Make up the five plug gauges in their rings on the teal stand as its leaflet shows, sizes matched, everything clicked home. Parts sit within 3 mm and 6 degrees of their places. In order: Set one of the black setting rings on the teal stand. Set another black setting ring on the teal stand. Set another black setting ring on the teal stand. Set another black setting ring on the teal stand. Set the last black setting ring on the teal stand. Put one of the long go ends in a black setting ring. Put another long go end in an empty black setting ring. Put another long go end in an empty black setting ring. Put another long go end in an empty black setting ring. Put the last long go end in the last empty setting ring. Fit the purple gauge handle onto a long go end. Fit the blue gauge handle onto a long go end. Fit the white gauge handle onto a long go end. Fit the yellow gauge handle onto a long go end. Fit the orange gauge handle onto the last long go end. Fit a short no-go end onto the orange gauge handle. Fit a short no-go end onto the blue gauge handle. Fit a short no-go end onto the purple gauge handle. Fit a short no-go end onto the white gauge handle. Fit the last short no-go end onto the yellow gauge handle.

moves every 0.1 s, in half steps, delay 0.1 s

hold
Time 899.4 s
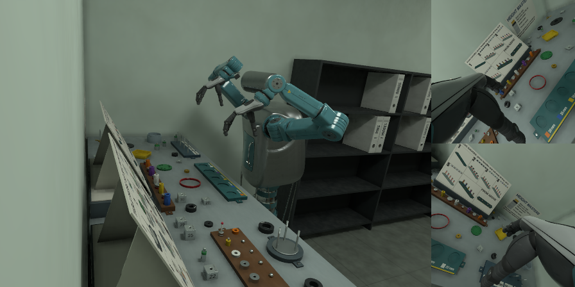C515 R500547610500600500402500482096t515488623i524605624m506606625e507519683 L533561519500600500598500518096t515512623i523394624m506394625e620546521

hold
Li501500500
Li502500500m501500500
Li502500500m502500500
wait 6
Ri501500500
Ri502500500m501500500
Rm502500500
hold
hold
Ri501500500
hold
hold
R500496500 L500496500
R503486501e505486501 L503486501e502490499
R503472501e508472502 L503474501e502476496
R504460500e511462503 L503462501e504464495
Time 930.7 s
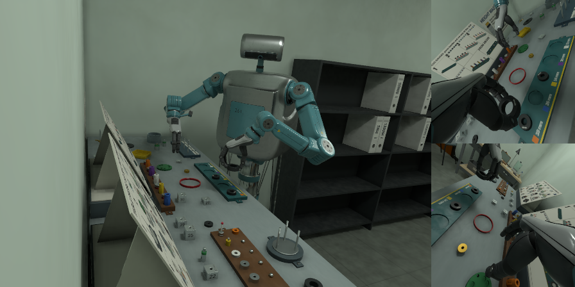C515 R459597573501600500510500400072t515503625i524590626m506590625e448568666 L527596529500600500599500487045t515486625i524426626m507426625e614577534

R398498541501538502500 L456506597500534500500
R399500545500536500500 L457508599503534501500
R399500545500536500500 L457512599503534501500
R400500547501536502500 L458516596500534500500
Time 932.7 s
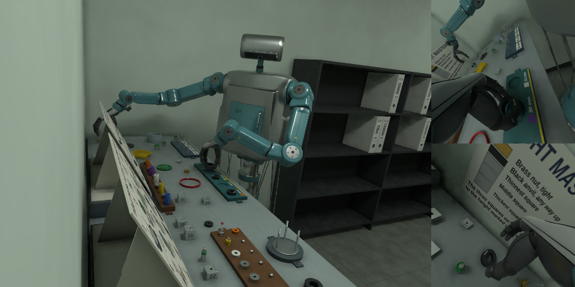C515 R361604631500600500409500459072t515503625i524590626m506590625e443554683 L506615576500600500580500440045t516486625i524426625m507426625e591587547

R476536519
R489530509
R497518502
hold
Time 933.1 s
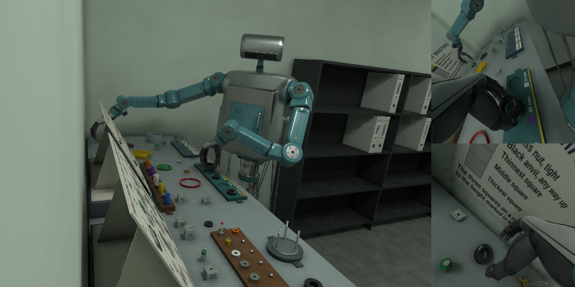C515 R357611635500600500408500460072t515503625i524590626m506590625e443556677 L506615576500600500580500440045t516486625i523426625m507426625e591587547

hold
hold
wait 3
R503518493t500504500i500496500m500495500 L498512501
R505536490 L498524501
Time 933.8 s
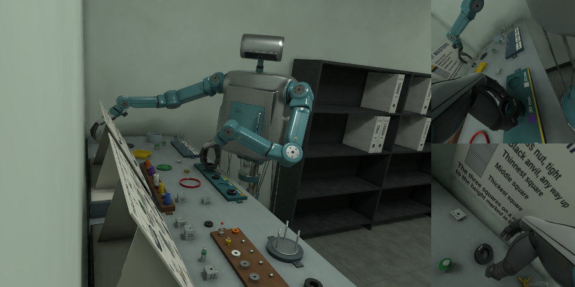C515 R357612634500600500408500460072t515503625i524590626m506590625e443556677 L506615576500600500580500440045t516486625i523426625m507426625e591587547

R505550490i500496500m500495500 L498526501
R503554493t500503500i500496500m500495500 L500522500
R502540496t500503500i500496500m500495500 L500516500
R501520497t500504500i500496500m500495500 L500512500
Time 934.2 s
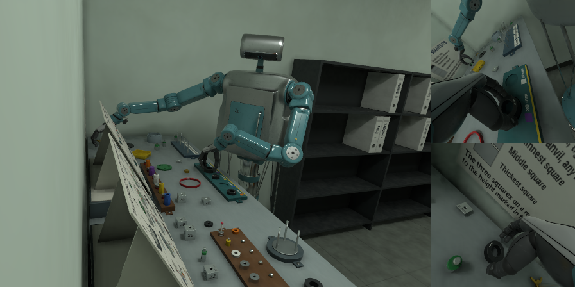C515 R358622632500600500408500460061t515508625i523584626m506583626e444560673 L506621576500600500580500440045t516486625i523426625m507426625e592588549

R500508500i500495500m500495500 L500508500
R500504500t500504500i500495500m500495500 L500506500t499482497
Rt500504500i500495500m500495500
Rt500504500i500495500m500495500
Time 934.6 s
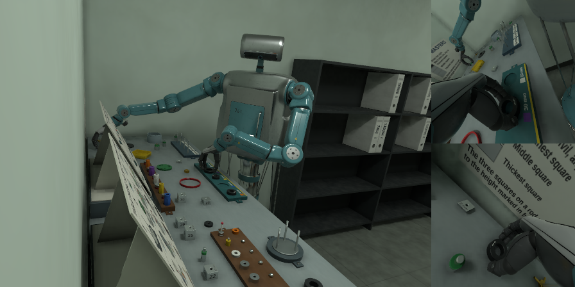C515 R358624632500600500408500460051t515512625i523578626m506577626e444561672 L506622576500600500580500440045t516486625i523426625m507426625e592588549

Rt500504500i500495500m500495500
Rt500504500i500494500m500499500
Rt500500499i500497500m500501500
Rt500506499i500497499m500496499
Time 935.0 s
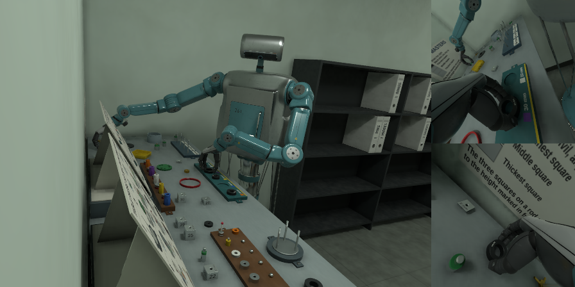C515 R358624632500600500408500460044t515515625i524573626m506574626e444561671 L506622576500600500580500440045t515486625i523426625m507426625e592588549

Rt501513498i500494498m500493498
Rt501519497i499492498m500491497
R500496500 L500504500t500486498i499507499m500506499
R500482500i499491498m500491497 Lt500495500i500502500m500502500
R502462499m500491498 L502502499t500501500i500499500m500499500
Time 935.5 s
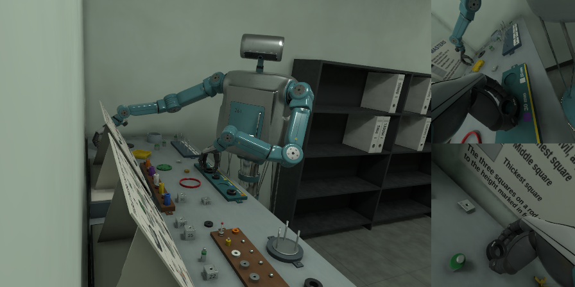C515 R358624632500600500408500460041t515516624i524573625m506572625e444561672 L506622576500600500580500440045t515486624i523426625m507426625e592588549

R507446496500498500500 Lt500501500i500498500m500498500
R515436491 L502498499t500501500i500498500m500498500
R527434486499494498500 L502482499t500502500i500498500m500497500
R538438482499490498500 L502462499t500505500i500493500m500493500e493496497
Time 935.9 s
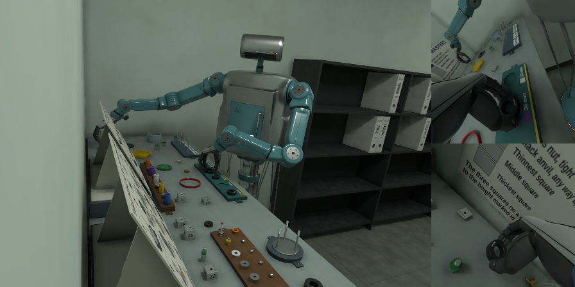C515 R360614631500600501409500459041t515516624i524572625m507572625e444558678 L506622576500600500580500440049t515488625i524424625m506424625e593588549

R549444477500484500500 L509446492500498500500t500509500i500489500m500488500
R558452472500480500500 L517438485500496500500t500506500
R566458467499476498500 L528440476500492500500m500495500
R576464463499474498500 L537448468502486499500
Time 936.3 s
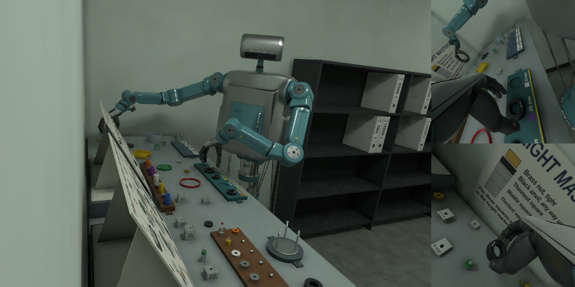C515 R371601626499600500415500448041t515516624i524572625m507572625e445552689 L509609574500600500582500442068t515495625i524413625m507412625e593585545

R585468460499472498500 L546456460502480499500
R592474456499470498500t502518497e503472528 L555462455500474500500t500499500
R595480452499468498500 L564466447500468500500
R596484451500468500500 L570470441500464500500
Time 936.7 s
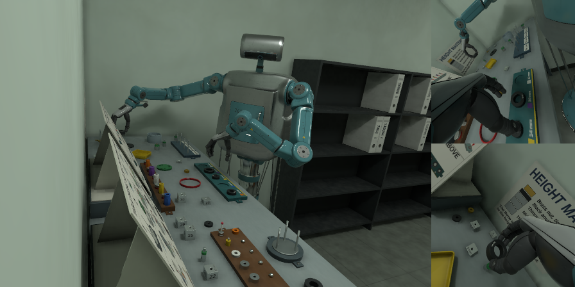C515 R387595618499600500426500433041t515516624i524572625m507572625e446548695 L518601566500600500589500454069t515495625i524412625m507412625e601584542

R599488451499468498500 L574478436499462498500
R597492452499468498500 L575484435501462497500
R597496452499468498500 L577488434502462499500e591478503
R596498451499468498500 L577490434500462500500e595474510
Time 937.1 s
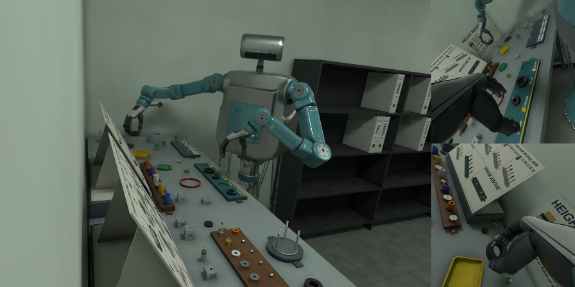C515 R408593608499600500443500418041t516516624i524572625m507571625e446547696 L533596553500600500598500480068t515495625i524412625m507412625e620580539

R596500451499468498500 L577494434499462498500e594466513
R597500452502470499500 L577496434499462498500
R597498452502470499500 L577498434499462498500
R596498451500468500500 L577500434499462498500
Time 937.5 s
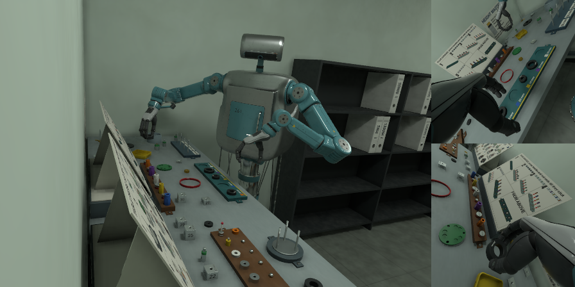C515 R429593597500600500464500407041t516516624i524572625m507571625e446553692 L550594539500600500600500509068t515495625i524412625m507412625e640573542

R596500451499468498500 L577500434500460500500e577454535
R597500452499468498500 L579500433500460500500e565466542
R597498452500468500500 L579500433499462498500e551478546
R596498451500470500500 L579500433499462498500e536492548
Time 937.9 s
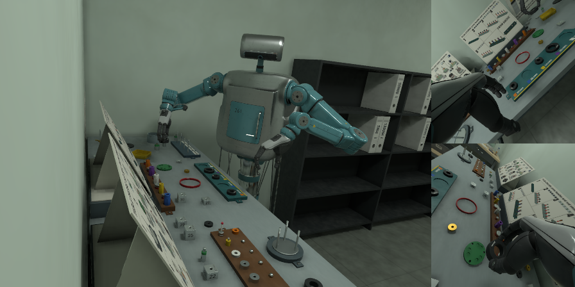C515 R450593587500600500487500401041t516516624i524572625m507571625e447562681 L566594525499600501593500537068t515495625i524412625m507412625e657563550

R596498451499474498500 L578502432499460498500
R596500453499476498500 L577502434499460498500
R589498458500482500500 L577500434499462498500
R578498462500490500500 L579500433499462498500
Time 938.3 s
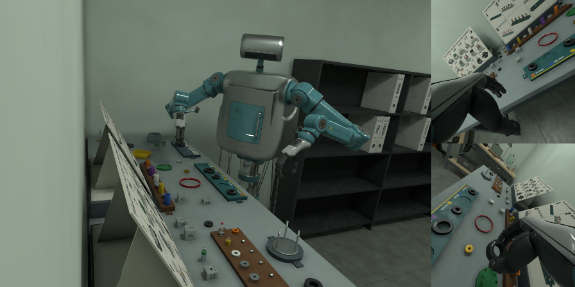C515 R471593577500600500507500400041t516516624i524572625m507571625e449570665 L583594511500600501579500562068t515495625i524412625m507412625e664563559

R556500473 L581502430499464498500
R535500484 L582502431500466500500
R516498492 L576500437500476500500
L568500442499486498500
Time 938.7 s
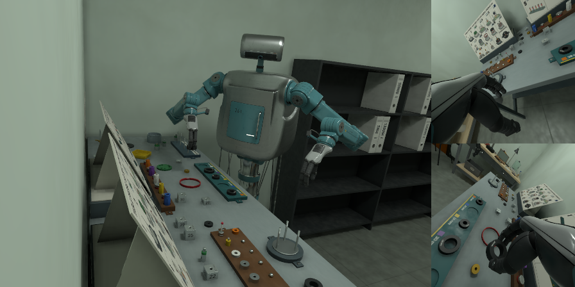C515 R484593570500600500511500401041t516516624i524572625m507571625e453574654 L601594496499600501559500580068t515495625i524412625m507412625e665565564

L548500456
L530500472
L516500488499498498500
hold
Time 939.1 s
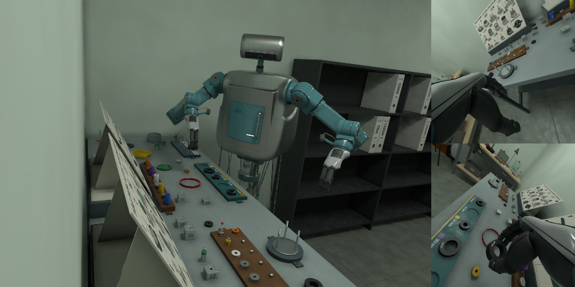C515 R485592570500600500511500401041t516516624i524572625m507571625e453574654 L612594486500600501554500584068t515495625i524412625m507412625e665563563

hold
L498500501
hold
hold
B500502496
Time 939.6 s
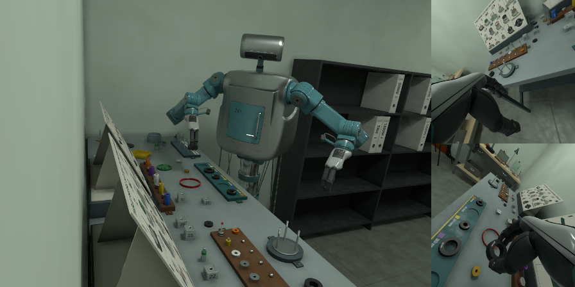C515 R484592570500600500511500401041t516516624i524572625m507571625e453574654 L612594486500600500554500584068t515495625i524412625m507412625e665563563

B500507486
B500514472
B500522458
B500528447
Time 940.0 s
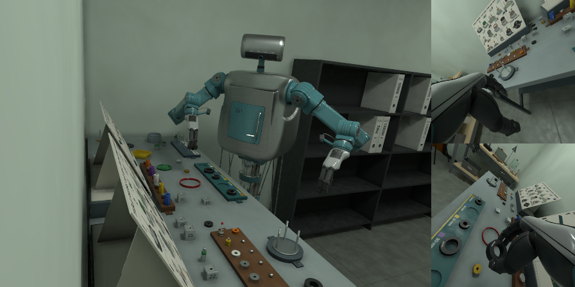C515 R484592572500600500507500400041t516516624i524572625m507571625e457574657 L608594482501600500557500582068t515495625i524412625m507412625e664563557

B501532438
B501535432
R499500498 B502537429
B502537429
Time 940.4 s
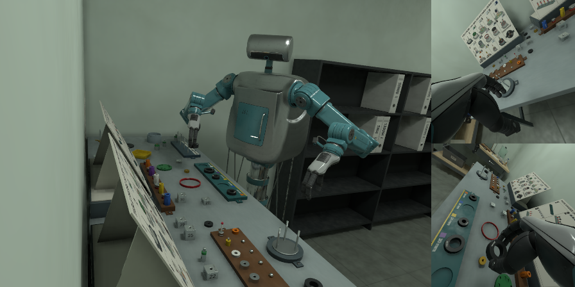C515 R485592579500600500489500401041t516516624i524572625m507571625e473574667 L590594468501600500571499570068t515495625i524412625m507412625e659563531

B501534433
B501530440
B501526450
B500520462
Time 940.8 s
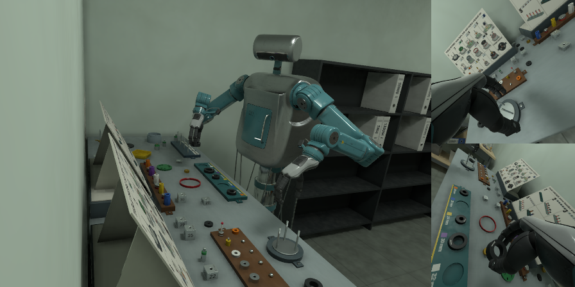C515 R487592586500600500468500405041t516516624i524572625m507571625e494574675 L567594455501600500584499554068t515495625i524412625m507412625e647563503

B500512475
B500505489
hold
hold
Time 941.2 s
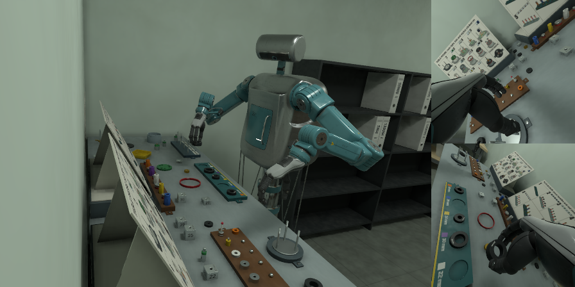C515 R488592588500600500460500408041t516516624i524572625m507571625e502574677 L557594452501600500589499547068t515495625i524412625m507412625e641563493

hold
hold
hold
R511498487 L505496485
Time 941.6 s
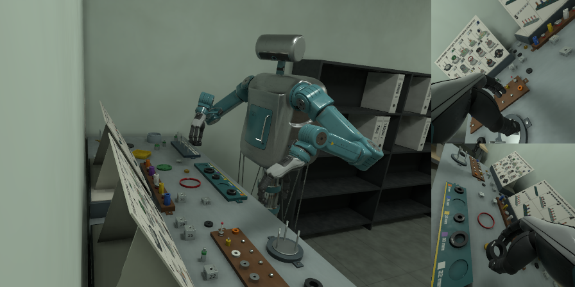C515 R488592589500600500461500408041t516516624i524572625m507571625e502574677 L557594452500600500588500547068t515495625i524412625m507412625e641563493

R522498468500496500500 L514492468500496500500
R537500445500490500500 L522492444500488500500
R549500430500484500500 L530494426500478500500
R557498421500478500500 L534496414500472500500
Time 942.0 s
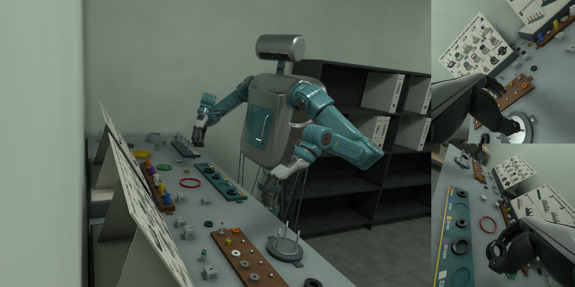C515 R492593582500600500464500407041t516516624i524572625m507571625e502576670 L560593446501600500586499550068t515495625i524412625m507412625e641562492

R560498414500474500500 L537498407500468500500
R559500413500472500500 L538498404498464501500
R560502414500472500500 L536502405497464499500
R557508421500474500500 L534506409497466499500
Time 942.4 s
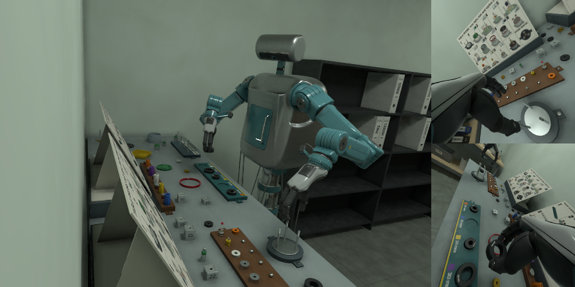C515 R504593564500600500481500402041t516516624i524572625m507571625e501578652 L567592426500600501573499569068t515495625i524412625m507412625e638560488

R551516427498476501500 L533512416499468498500
R547524434497478499500 L531520425498470501500
R540532443499480498500 L527528432498472501500e480484482
R532544452500480500500 L521536443497474499500
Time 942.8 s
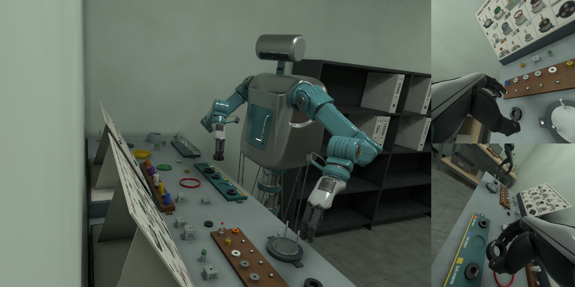C515 R516596548500600500499500400041t516516624i524572625m507571625e504577637 L574595408500600501554499584068t515495625i524412625m507412625e633556483

R525554461500482500500 L518544452497478499500
R519560474499486498500 L512554467499482498500
R513558483497490499500 L508556479499488498500
R505548492 L503546489498494501500
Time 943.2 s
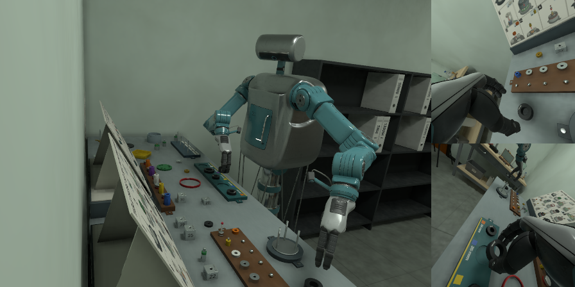C515 R522607539500600501513501401041t516516624i524572625m507571625e508579631 L579604397500600501539499592068t515495625i524412625m507412625e627555480

R502534499 L500532496
R500518500500500500500 L500516500
L500506500
hold
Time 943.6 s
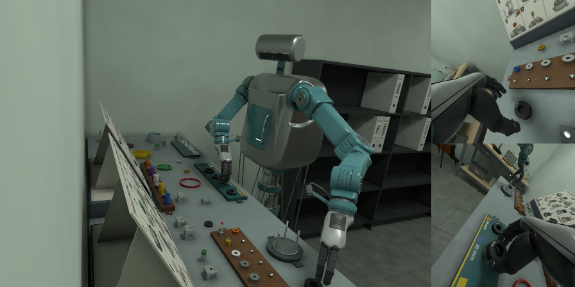C515 R523615538500600500515500401041t516516624i524572625m507571625e510581632 L579611396500600500537500593068t515495625i524412625m507412625e625558481

hold
hold
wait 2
R500510500 L493516504t500496500i500505500m500505500
R499524498 L484534508
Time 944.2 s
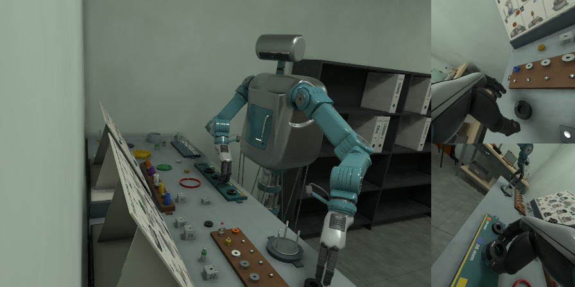C515 R523615538500600500515500401041t516516624i524572625m507571625e510581632 L579611396500600500537500593068t515495625i524412625m507412625e624558481

R499528498 L484550508t500496500i500505500m500505500
R499522498 L489554505t500496500i500505500m500505500
R502516499 L494542501t500496500i500505500m500505500
R502512499 L498522501t500496500i500505500m500505500
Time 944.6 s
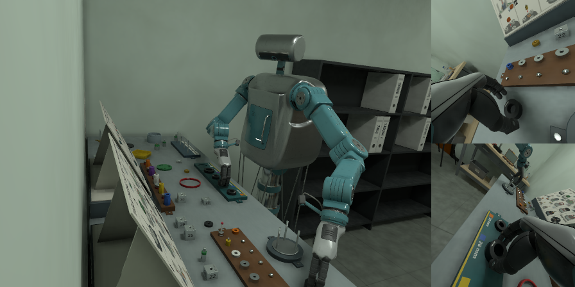C515 R522620538500600500515500401041t516516624i524572625m507571625e511582632 L576621397500600500537500593057t515490625i524418625m506418625e621562482

R500508500 Lt500496500i500505500m500505500
R500504500 L500504500t500496500i500505500m500505500
Lt500496500i500505500m500505500
Lt500496500i500505500m500505500
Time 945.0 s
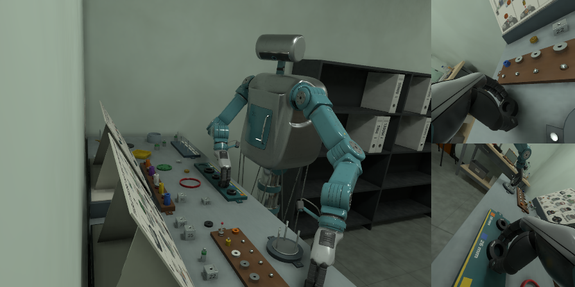C515 R522622538500600500515500401041t516516624i524572625m507571625e512582632 L576624397500600500537500593046t515485625i524425625m506425625e619563482

Lt500495500i500505500m500505500
Lt500499500i500505500m500500499
Lt500496499i500502499m500502499
Lt500489498i499504499m500505498
Lt501483497i499506498m500508498
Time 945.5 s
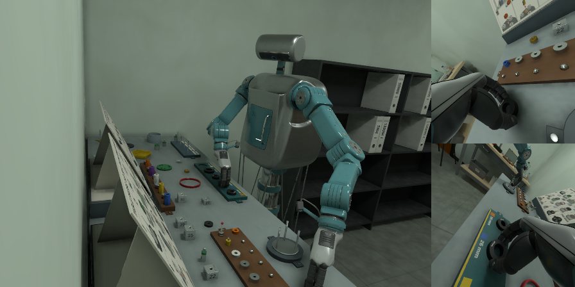C515 R522622538500600500515500401041t516516624i524572625m507571625e512582632 L576624397500600500537500593040t515483625i524430626m506428625e619563482

Lt501482497i499508499m500509498
R501504502t501514498i499494499m500493497 L500496500i499509498
Rt500505500i500498500m500498500 L500480500
R501502502t500499500i500501500m500501500 L498458501t501482496m499509497
R498500501t500499500i500501500m500501500 L495436508
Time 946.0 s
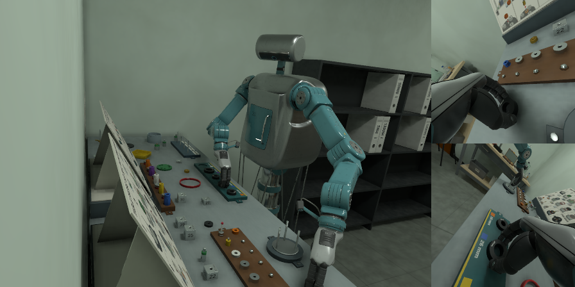C515 R523622538500600500515500401041t516516624i524573625m507572625e512583632 L576623397500600500537500593037t515481624i524430625m507429625e620563482

R498496501t500498500i500502500m500502500 L490422515500502500500
R498480501t500498500i500502500m500503500 L484418524500506500500
R499462503t500495500i500506500m500507500 L479422534502510499500
R495444508t500493500i500510500m500511500 L471432545502514499500
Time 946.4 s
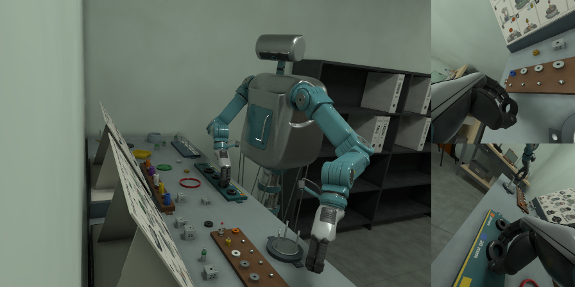C515 R522620538500600500515500401046t516513624i524575625m507574625e511582632 L574607400500600499539501592037t515481624i524430625m506429625e626558481

R491432512500502500500t500496500 L467440550500516500500
R485430521500506500500 L464450557500518500500
R478434532500510500500 L461458563503520501500
R470440544500514500500 L457462571503526501500
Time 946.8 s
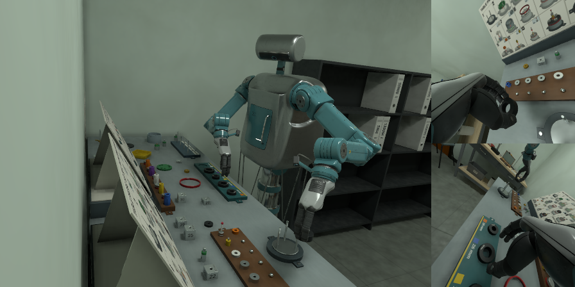C515 R521607541500600500513500401062t516508624i524584625m507584625e507579633 L567594411500600499549501587037t515481624i524430625m506429625e631556482

R464446552502516499500 L453466580500530500500e511496503
R460452562502520499500 L449472589500532500500
R454456570500526500500 L447478593501532502500
R448464581500532500500 L447484598503532501500
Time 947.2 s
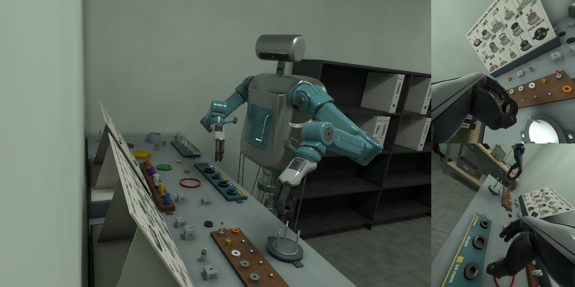C515 R513595552500600500500500400062t516508624i524585625m507585625e502577640 L557587428500600499566500575037t515481624i524430625m506429625e633556483

R446470589502536499500 L446488600502534499500
R446478592503536501500 L446492600502534499500
R445484594503536501500 L448496599501532502500
R444488597502536499500 L449498601501532502500
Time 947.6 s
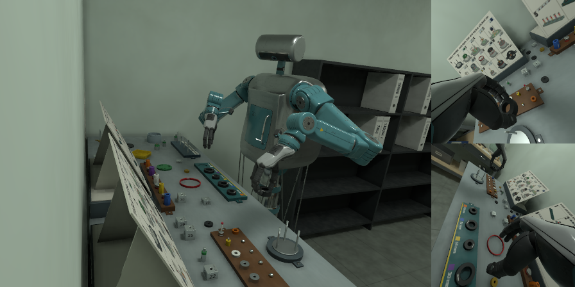C515 R502588570500600500475500403062t516508624i524585625m507585625e499576656 L546585449501600499582500557037t515481624i524430625m506429625e633556483

R447492598500536500500 L450498603501534502500e482478483
R447496598500536500500 L452498602502534499500
R450498598502536499500 L455500602502534499500
R451500600502536499500 L456500604501534502500
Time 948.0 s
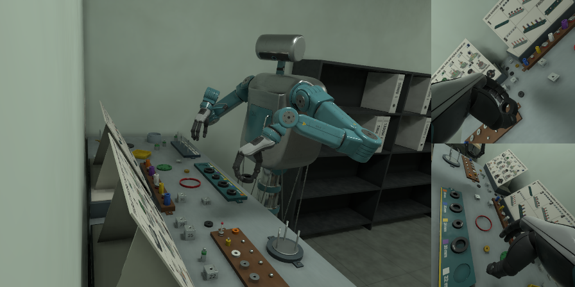C515 R490586591500600499450499413062t516508624i524585625m507585625e501574676 L535584471501600499594500535037t515481624i524430625m506429625e629551479

R453502599501536502500 L456500604501532502500e448512487
R454502601501536502500 L457498603503532501500e435540497
R455500602502536499500 L457498606503534501500
R456500601502536499500 L460498607501534502500
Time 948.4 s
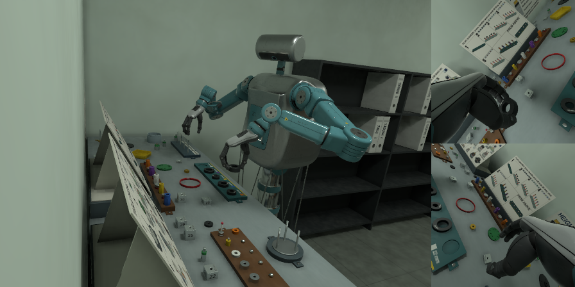C515 R480586613500600499429500430062t516508624i524585625m507585625e508568696 L526585494500600500599500512037t515481624i524430625m506429625e618553476

R457500603500536500500 L460498607500534500500
R458500605500536500500 L462498607500534500500
R461502606500536500500 L464500606500532500500
R462500603501534502500e553444552 L467500607503532501500
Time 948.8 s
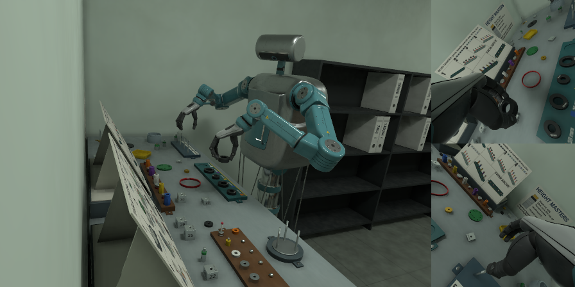C515 R471586635501600499413500451062t516508624i524585625m507585625e518555714 L518585517500600499599500486037t515481624i524430625m506429625e599564480

R464500602503534501500e554488531 L467500607503532501500
R466500605502536499500 L468502609500532500500
R468502609500538500500 L470504609500534500500
R469506610503538501500 L472506608500534500500
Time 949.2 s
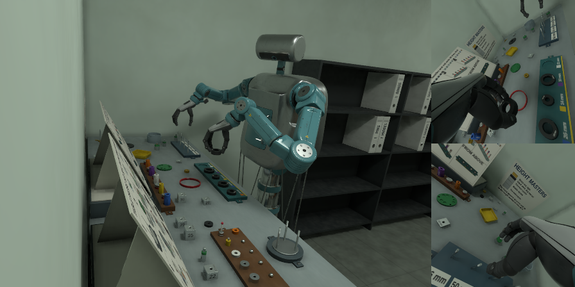C515 R463586657500600499403500475062t516508624i524585625m507585625e529550721 L510585540500600500593499463037t515481624i524430625m506429625e580571489

R472508611503536501500 L474510607501532502500
R472510608502536499500 L474516607501532502500
R472514608502536499500 L476522606501532502500
R474518607503536501500e519510500 L477530601500530500500
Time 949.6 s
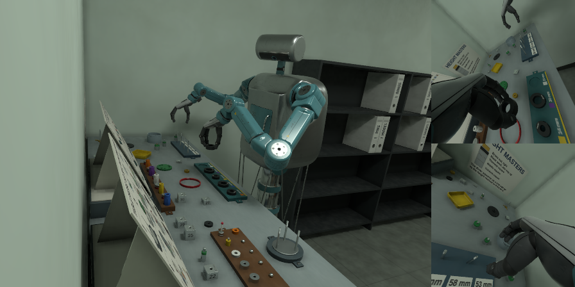C515 R456587681500600499400500502062t516508624i524585625m507585625e538557721 L504588563500600499581499441037t515481624i524430625m506429625e565574501

R477522605501536502500e516508500 L481536591502526499500
R480528601500530500500 L485540579503520501500
R482536593500524500500 L489542567501516502500
R486540577503516501500 L491550555501512502500
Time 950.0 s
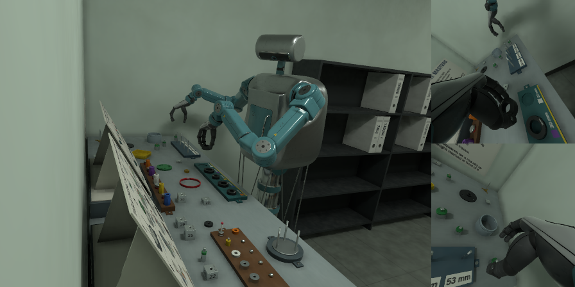C515 R451592703500600499404500527062t516508624i524585625m507585625e542559721 L500595583500600499568499427037t515481624i524430625m506429625e556576514

R490542560503510501500 L492556545501508502500
R494548544501506502500 L494560532500504500500
R495550531500504500500 L497560523502504499500
R496542516 L498550513
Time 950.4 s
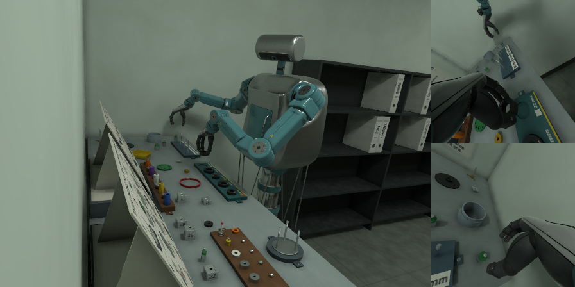C515 R448601717500600500407500536062t516508624i524585625m507585625e543562720 L498607593500600499563499422037t515481624i524430625m506429625e556580521

R497532507 L499536505
R499518503 L500518500
hold
hold
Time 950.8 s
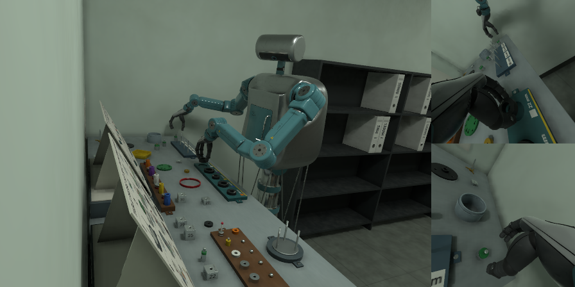C515 R448608720501600500407501536062t516508624i524585625m507585625e543564719 L498615595500600500562500421037t515481624i524430625m506429625e558582522

hold
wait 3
R499518491t500506500i500495500m500495500 L499512503
R498536485 L500524504
R496550486t499506500i500495500m500495500e499514491 L502526503
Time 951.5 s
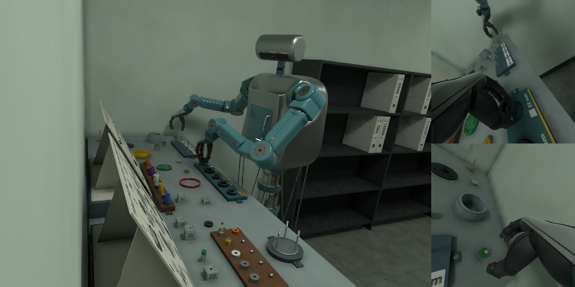C515 R448609719500600500407500536060t516509624i524584625m507584625e543564718 L498616595500600500562500422037t515481624i524430625m506429625e558582523

R498554489t499505500i500495500m500495500e498514489 L501522502
R500540496i500495500m500495500e499512491 L501518502
R499522498t500504500i500495500m500495500e501508495 L500512500
R500510500t500504500i500495500m500495500e501504497 L500508500
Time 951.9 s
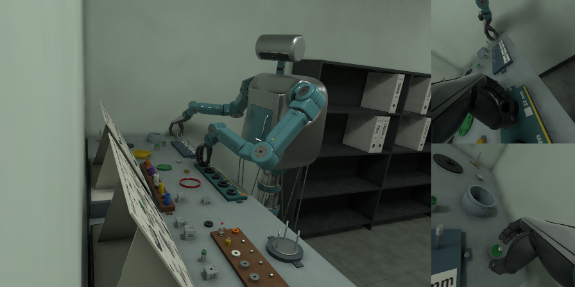C515 R447619717501600500407501536046t515516624i524577625m507577625e542567716 L498621596500600500562500421037t515481624i524430625m506429625e560584523

Rt500504500i500495500m500495500e502502499 L500504500
Rt500504500i500495500m500495500
Rt500504500i500495500m500495500
Rt500504500i500495500m500495500
